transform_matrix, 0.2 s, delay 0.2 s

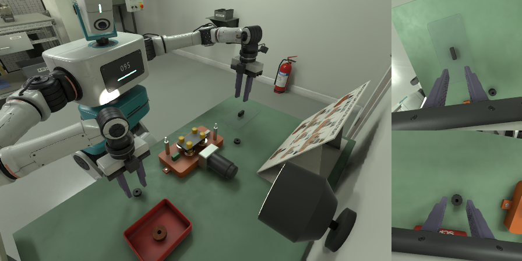R 353 -268 39, 0 0 -100, 29 96 0, 44. L 522 285 123, 0 0 -100, 91 -41 0, 36. Base. Camera 692 -508 575, -35 69 -64, 89 45 -1
right matrix: -0.958 0.287 -0.001 0.353 0.287 0.958 0.004 -0.268 0.002 0.003 -1.000 0.039; gripper: 0.044
left matrix: 0.407 0.913 -0.002 0.522 0.913 -0.407 -0.004 0.285 -0.004 0.000 -1.000 0.123; gripper: 0.036
base: 0.000 0.000 0.000

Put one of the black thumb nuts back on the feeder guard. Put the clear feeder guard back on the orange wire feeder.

left matrix: 0.290 0.957 0.003 0.529 0.957 -0.290 -0.002 0.315 -0.001 0.004 -1.000 0.083
